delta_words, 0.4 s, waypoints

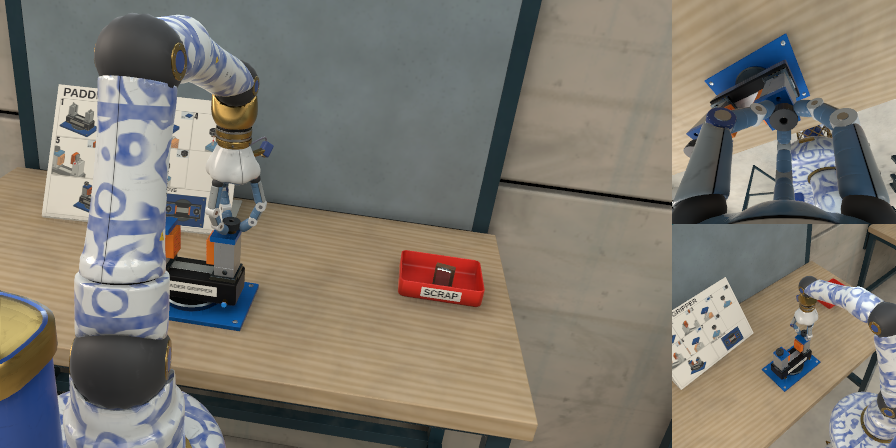R -132 530 1021, 0 100 1, 46 0 -89, 25, tips 0 -20 146, 18 11 146, -18 10 146. Camera 706, 5 45 89, 99 -10 0

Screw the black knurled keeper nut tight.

R up 1 cw 22 close 15t500510495i486493493m514489491
